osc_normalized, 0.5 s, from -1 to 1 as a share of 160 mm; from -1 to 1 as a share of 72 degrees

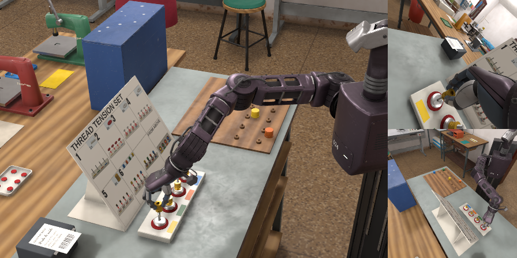R 664 2 99, 0 0 -100, 99 -16 0, 11, tips 13 28 104, 20 51 105, 5 53 105, -9 36 47, -18 35 43. Base. Camera 834 1130 1127, -19 -80 -57, -97 25 -2

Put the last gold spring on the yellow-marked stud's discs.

[-0.004, 0.002, -0.234, 0.000, 0.000, 0.000, 1.00, -0.007, -0.064, 0.025, 0.001, 0.026, 0.006, 0.001, 0.041, 0.015, 0.000, 0.000, 0.000, 0.000, 0.000, 0.000, 0.000, 0.000, 0.000]
